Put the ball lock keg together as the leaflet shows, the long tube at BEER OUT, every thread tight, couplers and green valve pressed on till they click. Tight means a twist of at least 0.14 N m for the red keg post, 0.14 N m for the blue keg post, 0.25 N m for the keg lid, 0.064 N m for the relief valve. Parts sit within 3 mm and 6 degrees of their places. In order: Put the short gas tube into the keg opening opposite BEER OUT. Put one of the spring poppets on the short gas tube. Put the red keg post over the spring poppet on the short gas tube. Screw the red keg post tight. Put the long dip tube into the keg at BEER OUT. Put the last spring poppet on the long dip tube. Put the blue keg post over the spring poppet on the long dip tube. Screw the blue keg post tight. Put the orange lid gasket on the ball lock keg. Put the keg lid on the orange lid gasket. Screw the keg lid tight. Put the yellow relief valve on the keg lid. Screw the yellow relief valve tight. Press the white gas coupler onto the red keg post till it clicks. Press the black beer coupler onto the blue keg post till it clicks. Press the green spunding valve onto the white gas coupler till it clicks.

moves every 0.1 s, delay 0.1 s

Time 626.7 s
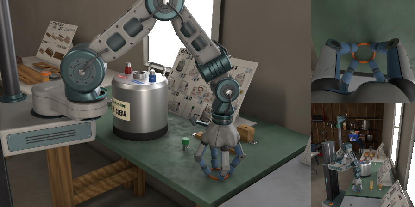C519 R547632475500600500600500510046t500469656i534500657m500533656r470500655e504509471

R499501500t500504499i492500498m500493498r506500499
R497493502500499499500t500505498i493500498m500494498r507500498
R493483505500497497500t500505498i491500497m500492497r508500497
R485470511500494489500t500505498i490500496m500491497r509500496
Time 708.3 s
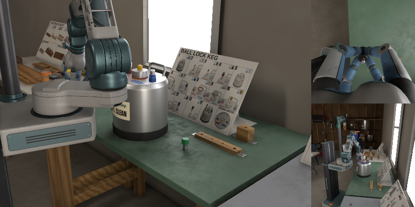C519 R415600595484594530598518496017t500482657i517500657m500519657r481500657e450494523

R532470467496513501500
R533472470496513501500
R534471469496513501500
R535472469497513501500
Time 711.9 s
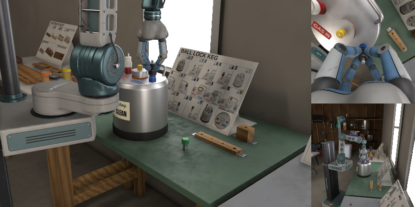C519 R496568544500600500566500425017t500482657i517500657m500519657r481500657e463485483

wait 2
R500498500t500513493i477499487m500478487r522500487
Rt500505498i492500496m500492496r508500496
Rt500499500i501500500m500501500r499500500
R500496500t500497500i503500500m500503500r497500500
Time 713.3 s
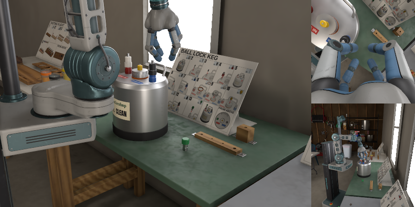C519 R509557532517597520559506420041t500470657i530500658m500530657r470500657e453485467

R523543477504510495500
R519548480502511498500
R515551483501511500500
R513552487501510501500
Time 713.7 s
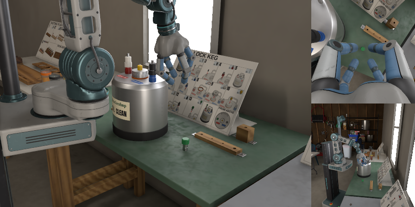C519 R519575523525594521546508412041t500470657i530500658m500530657r470500657e451485466

R510553489499510504500
R509553490495510508500e541508527
R508552493490508514500
R506549494488507518500
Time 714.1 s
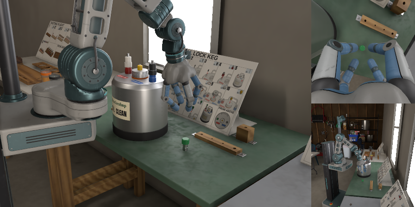C519 R523597518519597514533507406041t500470657i530500658m500530657r470500657e464486475

R506541497490505515500
R503531497494503509500
R500518497497502504500
R500509499
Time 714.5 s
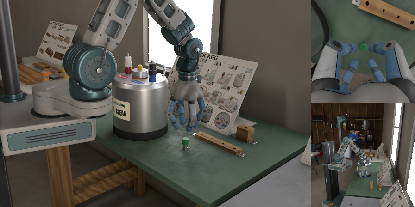C519 R525613516500600500526500403041t500470657i530500658m500530657r470500657e483494488

hold
R500501500
hold
hold
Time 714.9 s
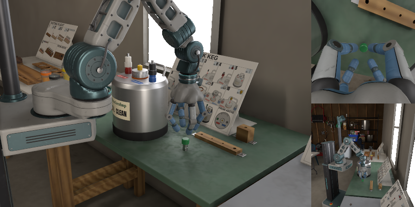C519 R525615516500600500525500403041t500470657i530500658m500530657r470500657e485495490

R500507500
R499516499t500504500i494500499m500496500r505500500
R499522499
R500524499t500504500i494500500m500496500
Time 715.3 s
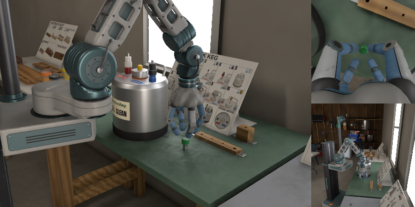C519 R525619516500600500525500403038t500471657i528500657m500529657r472500657e487497491

R500520499t500504500i496500500m500496500r505500500
R500514499t500504500i496500500m500496500r505500500
R499507499t500504500i495500500m500496500r505500500
Rt500504500m500496500r505500500
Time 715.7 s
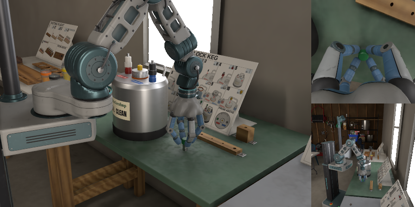C519 R525627515500600500525500403029t500476657i522500657m500524657r477500657e492501494

Rt500504500i498500500m500496500r505500500
Rt500505500i501500500m500496500r500500499
R500500500t500501500i498500499m500499500r502500499
Rt500507496i486500494m500489495r513500494
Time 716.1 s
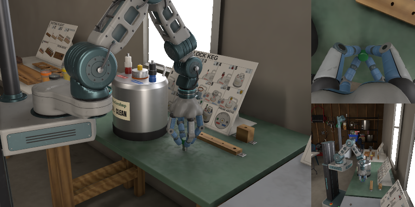C519 R525627515500600500525500403023t500479658i522500658m500521658r479500658e492501494

Rt500514492i475500487m500478488r524500488
Rt500519489i469500482m500471482r530500482
R500498501
R500489501501499499500
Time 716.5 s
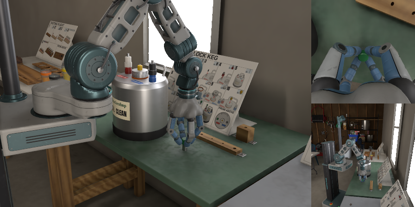C519 R525627515500600500525500403020t500481656i519500657m500519657r481500657e492501494

R500478501502498497500i471500482
R500464504506496491500
R500454507510494484500
R499449511511492482500
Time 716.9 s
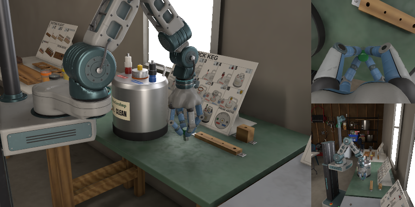C519 R525615517510599507530504405019t500481656i519500657m500519657r481500657e485495489

R498449514509490484500
R498450519505489490500
R497450521501489495500
R495451524499488498500
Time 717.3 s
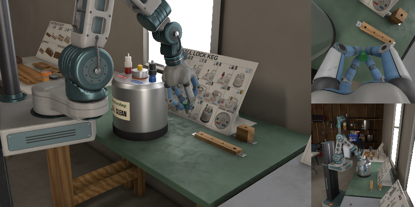C519 R525593524527594520544507411019t500481656i519500657m500519657r481500657e465486477

R492452526499487500500
R489454528498487500500
R486456529498486500500
R481459531499486500500
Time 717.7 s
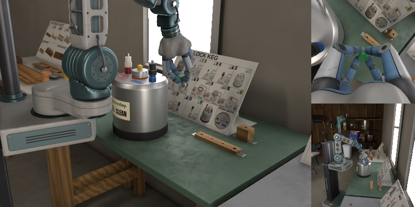C519 R520573535525594524560504420019t500481656i519500657m500519657r481500657e457485472

R477462532499486500500
R473466533499486501500
R469469534499486501500
R465474533500487501500
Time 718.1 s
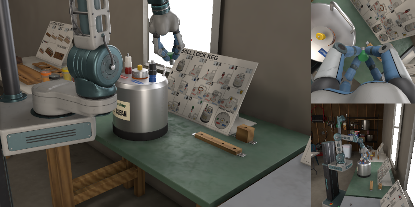C519 R510557548520594527575503434019t500481656i519500657m500519657r481500657e456485471

R461479532499488502500
R459484531496489504500
R457489531492489506500
R456495530485490508500
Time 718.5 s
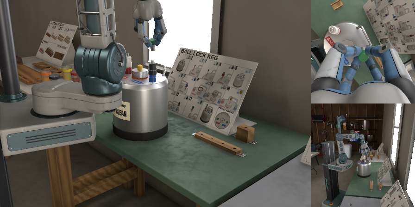C519 R493549561512596526586504448019t500481656i519500657m500519657r481500657e459485475

R457499527480492508500
R464502521482494506500
R473504514488496504500
R483503507
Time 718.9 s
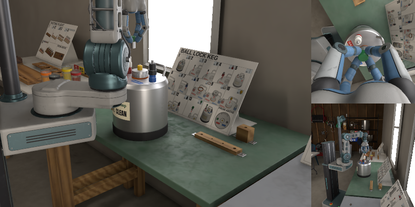C519 R475548571501600503591500458019t500481656i519500657m500519657r481500657e465485495

R491502504498500501500
Rt500516491i471501482m500472482r528501483
hold
hold
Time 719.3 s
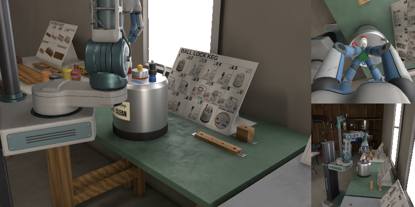C519 R472549572500600500591500458019t500481656i519500657m500519657r481500657e465485500

R500506500
R501512501
R501515501
R500514500
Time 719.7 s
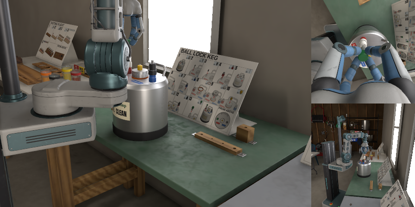C519 R472552572500600500591500458019t500481656i519500657m500519657r481500657e465485500

R500511499
R500508500
R500508500
R500509500
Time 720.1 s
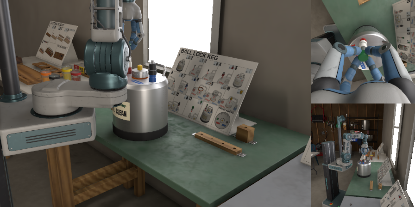C519 R472556572500600500591500458019t500481656i519500657m500519656r481500657e465485500

R501506500
R501501500
R500499500500500500500
R500498500
hold
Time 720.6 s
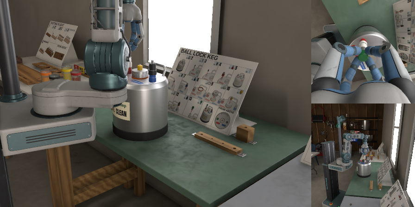C519 R472557572500600500591500458019t500481656i519500657m500519656r481500657e465485501

hold
Rt500508496i484500492m500485492r515500493
Rt500500499i501500500m500499500r501500500
Rt500498500i502500500m500502500r498500500
Rt500496500i504500500m500504500r496500500
Rt500493500i507500499m500506499r492500499
Rt500493501i507500500m500507500r492500500
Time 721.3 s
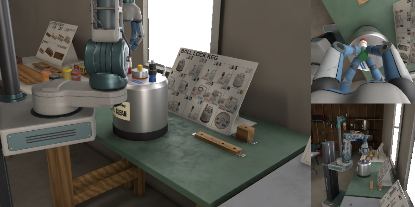C519 R472556572500600500591500458025t500478656i522500658m500522657r479500658e465485500

Rt500496501i505500500r494500500
Rm500503501r498500500
R500496499t500488500i512500500m500513500r488500500
R500488499t500484500i516500500m500516500r484500500
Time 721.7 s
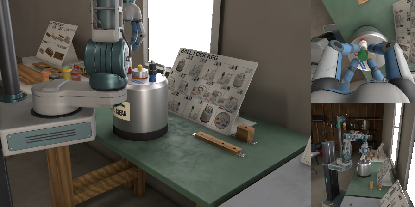C519 R472556572500600500591500458037t500472657i529500657m500528657r471500657e465485500

R500480494502500500500
R498475485506500499500m500508500
R496475473510500498500
R495481464513500498500t500499500e489500438
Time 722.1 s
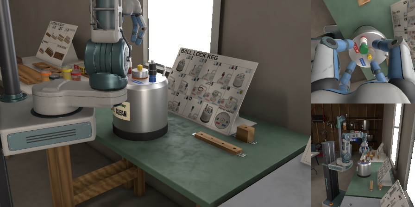C519 R472549569500600504591501458068t500456657i543500658m500543657r457500657e464485495

R495487462514500499500
R495489464513500499500
R496491473510500499500
R497494483507500500500
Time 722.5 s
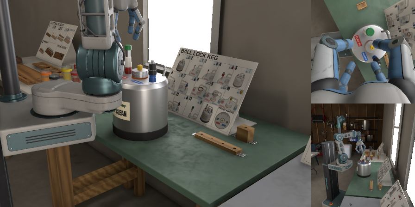C519 R470543556503598522591507459070t500456657i544500658m500544657r456500657e460486468

R498497490504500500500
R500499496
hold
hold
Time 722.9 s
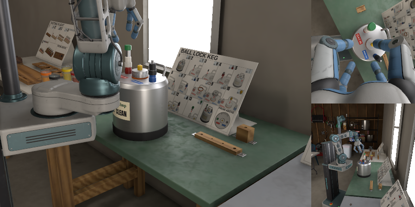C519 R469540550504595531591510460070t500456657i544500658m500544657r456500657e457488458

hold
hold
hold
hold
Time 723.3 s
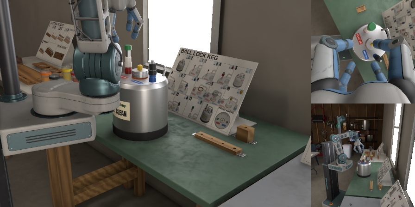C519 R469540550504595531591510460070t500456657i544500658m500544657r456500657e457488459

hold
hold
hold
hold
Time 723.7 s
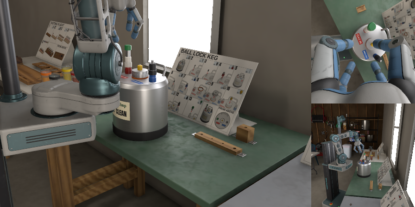C519 R469540550504595531591510460070t500456657i544500658m500544657r456500657e457488459

done
